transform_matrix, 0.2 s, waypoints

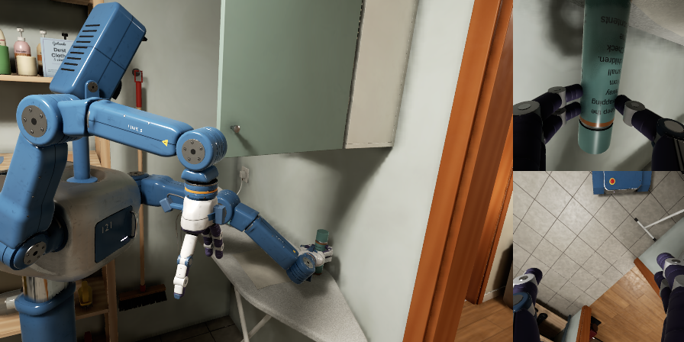R 547 -225 1242, 0 0 -100, 0 100 0, 126, tips 0 -75 146, 12 74 147, -12 74 147. L 725 458 991, 15 98 -13, -99 15 -1, 34, tips 0 26 145, 12 -25 146, -12 -26 146. Camera 800 -769 1601, -26 93 -26, 96 29 7
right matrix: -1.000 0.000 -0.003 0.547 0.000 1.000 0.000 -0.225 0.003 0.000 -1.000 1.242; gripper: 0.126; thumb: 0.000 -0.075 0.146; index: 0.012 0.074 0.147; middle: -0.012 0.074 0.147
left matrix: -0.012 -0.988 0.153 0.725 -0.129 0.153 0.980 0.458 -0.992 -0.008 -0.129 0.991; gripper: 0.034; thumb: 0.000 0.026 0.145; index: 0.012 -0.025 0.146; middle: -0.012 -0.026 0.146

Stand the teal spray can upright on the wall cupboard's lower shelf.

right matrix: -1.000 0.000 -0.002 0.548 0.000 1.000 0.000 -0.225 0.002 0.000 -1.000 1.243
left matrix: -0.006 -0.988 0.154 0.718 -0.130 0.154 0.980 0.448 -0.991 -0.014 -0.129 1.046; gripper: 0.019; thumb: 0.000 0.011 0.140; index: 0.012 -0.013 0.143; middle: -0.012 -0.014 0.143
